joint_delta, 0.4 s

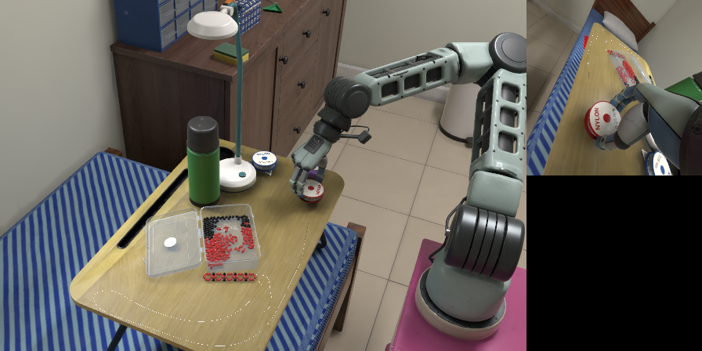R joints -91 -66 -74 135 -49 49 -22, 646 -104 306, 0 0 -100, 43 91 0, 53, tips 12 6 105, 20 73 105, 5 70 105, -8 36 47, -18 36 43. Camera 393 856 1109, 28 -73 -62, -92 -39 5

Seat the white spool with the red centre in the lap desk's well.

R496483508423526564460485t503533494i498480498m500485496r500499500l500500500
